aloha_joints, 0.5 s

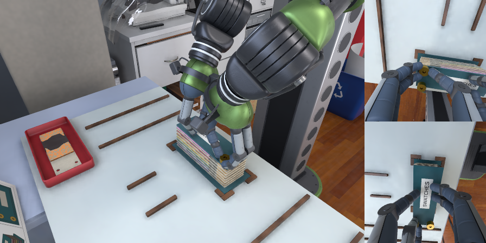R joints -46 15 60 -33 -45 -126, 463 117 100, 0 0 -100, -98 -18 0, 20, tips 0 -19 146, 12 18 147, -12 18 146. L joints 9 6 70 39 -83 77, 482 219 95, 0 2 -100, 6 -100 -2, 10, tips 0 14 145, 12 -13 146, -12 -12 146. Torso joints 815. Base. Camera 749 465 446, -46 -66 -60, -81 59 -3
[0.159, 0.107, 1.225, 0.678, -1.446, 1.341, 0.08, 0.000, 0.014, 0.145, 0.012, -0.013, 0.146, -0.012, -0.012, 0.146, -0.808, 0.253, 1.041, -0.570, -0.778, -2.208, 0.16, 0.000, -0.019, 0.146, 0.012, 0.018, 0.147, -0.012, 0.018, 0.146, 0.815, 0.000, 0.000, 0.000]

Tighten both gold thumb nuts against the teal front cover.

[0.150, 0.154, 1.169, 0.628, -1.589, 1.141, 0.00, 0.000, 0.006, 0.141, 0.012, -0.008, 0.144, -0.012, -0.007, 0.143, -0.808, 0.253, 1.041, -0.571, -0.778, -2.208, 0.16, 0.000, -0.019, 0.146, 0.012, 0.018, 0.147, -0.012, 0.018, 0.146, 0.815, 0.000, 0.000, 0.000]
